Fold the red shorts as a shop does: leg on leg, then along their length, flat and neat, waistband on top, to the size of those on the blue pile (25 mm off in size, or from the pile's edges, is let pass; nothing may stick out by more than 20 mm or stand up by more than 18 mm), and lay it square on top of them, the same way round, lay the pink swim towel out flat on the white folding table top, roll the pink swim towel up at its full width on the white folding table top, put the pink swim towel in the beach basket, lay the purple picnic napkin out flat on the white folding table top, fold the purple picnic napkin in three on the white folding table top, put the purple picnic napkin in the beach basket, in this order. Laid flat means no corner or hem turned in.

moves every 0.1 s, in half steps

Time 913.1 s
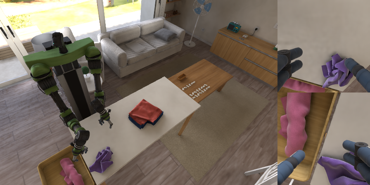C548 R407804353494600496547506588062t500460646i512539647m488540647e365790426 L449790413503599485588491453070t500544645i512457646m488457647e419798488

R600512562496464495500t500505500i500496500m500496500 L574522503510504487500
R600512562496464495500t500499500i500500501m500499500 L572522501510504487500
R596510560496466495500i500501500 L568520502510504487500
R569508542498476497500i500501500 L550514502507502489500
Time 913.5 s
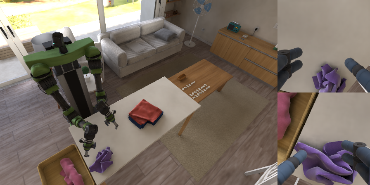C548 R423806363497600492528508596058t500462646i512537647m488537646e370791432 L461794413509599491586488450070t500544645i512457646m488457647e423797489

R537504524499486498500
hold
hold
hold
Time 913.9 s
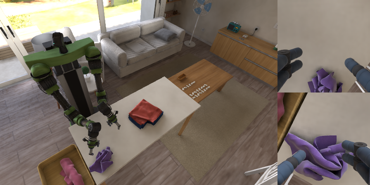C548 R428807366498600492523508597059t500461645i512538647m488538646e371791434 L465795413512599493585486450070t500544645i512457646m488457647e424797489

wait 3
R497498500
hold
hold
R504520499503502498500t500508500i500491500m500492500
R512542499506502498500t500512500i500488500m500488500
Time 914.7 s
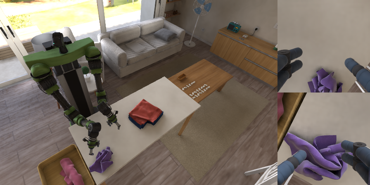C548 R428807366498600492523508597057t500462645i512537647m488537646e371791434 L465795413512599492585486450070t500544645i512457646m488457647e423797489

R518562496510502497500t500512500i500488500m500488500
R521570494512502496500t500502500i500498500m500499500
R519572492512502496500t500506498i500494498m500495499
R518570494510502497500t500501500i500499500m500499500
